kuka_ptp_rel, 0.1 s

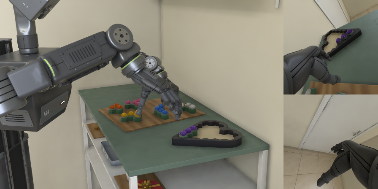R joints 113 57 -91 112 -102 81 -124, 524 -218 308, 0 0 -100, 100 0 0, 81, tips 13 -10 103, 18 89 104, 3 89 105, -11 90 102, -24 88 86. L joints 88 98 -99 104 100 -44 -21, 432 472 103, 0 0 -100, -94 35 0, 33, tips 13 -8 105, 12 -70 105, 5 -37 62, -8 -34 55, -18 -33 50. Torso joints 680. Base. Camera 699 -1039 603, -24 93 -28, 97 24 -4

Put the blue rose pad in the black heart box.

L: PTP_REL {A1 -0.21, A2 2.02, A3 0.09, A4 -0.07, A5 -1.05, A6 0.30, A7 1.99}
L: GRIP(32.7)
